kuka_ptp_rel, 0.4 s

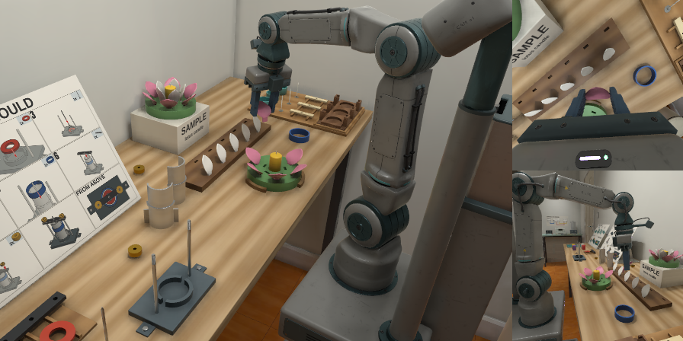R joints 18 -3 0 108 -1 68 10, 436 -126 121, 13 -7 -99, -46 -89 0, 44. Torso joints 260. Camera -120 901 649, 41 -75 -52, -86 -51 6

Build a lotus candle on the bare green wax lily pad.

PTP_REL {A1 -0.58, A2 -7.74, A3 4.28, A4 7.87, A5 -2.97, A6 -0.46, A7 21.50}
GRIP(40.1)
